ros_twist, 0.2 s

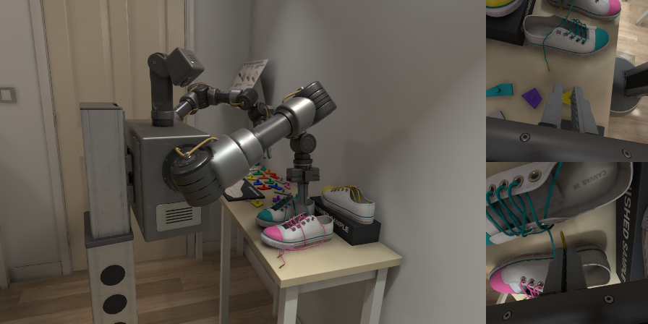R 530 -73 102, -3 -17 -98, 99 -15 0, 2. L 525 180 215, -9 -58 -81, -99 15 0, 12. Base. Camera -154 -898 507, 45 86 -25, 89 -46 4

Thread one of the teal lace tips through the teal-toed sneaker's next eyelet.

right_twist: {linear: {x: 0.004, y: 0.004, z: 0.003}, angular: {x: 0.00, y: 0.00, z: 0.04}}
right_gripper: {position: 0.006}
left_twist: {linear: {x: 0.000, y: 0.000, z: 0.000}, angular: {x: 0.00, y: 0.00, z: 0.00}}
left_gripper: {position: 0.012}
cmd_vel: {linear: {x: 0.000, y: 0.000}, angular: {z: 0.00}}
